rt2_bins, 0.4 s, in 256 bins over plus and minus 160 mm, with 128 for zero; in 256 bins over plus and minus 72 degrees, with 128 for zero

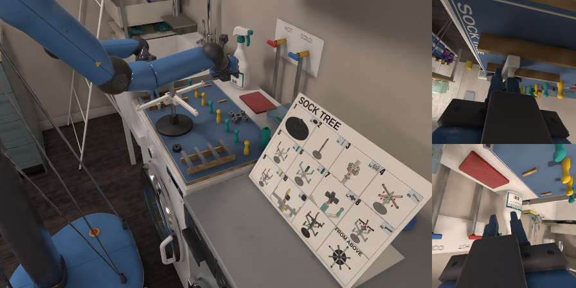R 722 -7 1020, 60 49 -64, -77 58 -27, 26. L 468 163 896, -1 -71 -70, 100 -2 0, 11. Base. Camera 174 -983 1570, 35 71 -62, 90 -44 0

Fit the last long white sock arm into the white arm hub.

0 128 128 128 128 128 128 184 129 102 187 129 130 137 255 128 128 128
